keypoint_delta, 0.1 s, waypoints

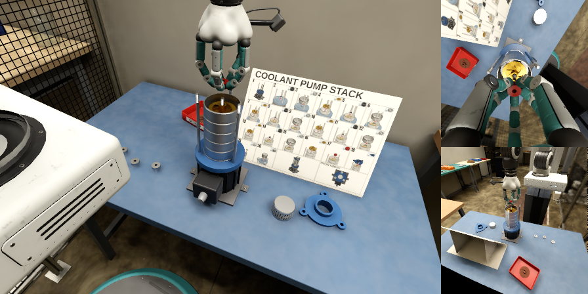R 14 244 477, 1 100 0, -79 1 -61, 19, tips 0 -17 147, 16 -5 147, 10 14 147, -11 15 147, -17 -6 146. Base. Camera 584, 2 68 73, 100 -3 0

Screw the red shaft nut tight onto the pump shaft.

R500510500489500491512499509t500513494i484506491m492485491r511486491l514504492 B500501500
